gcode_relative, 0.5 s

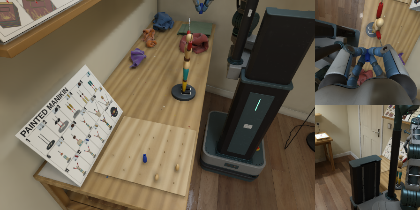R -144 388 439, -21 -6 -98, 51 84 -16, 13, tips 0 -16 158, 17 0 157, 0 15 158, -15 0 158. Base. Camera -1172 292 758, 70 21 -68, 29 -96 0

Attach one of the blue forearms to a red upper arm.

G91 G1 X-9.9 Y33.9 Z-2.0 A-1.3 B7.1 C-0.1 S0.0
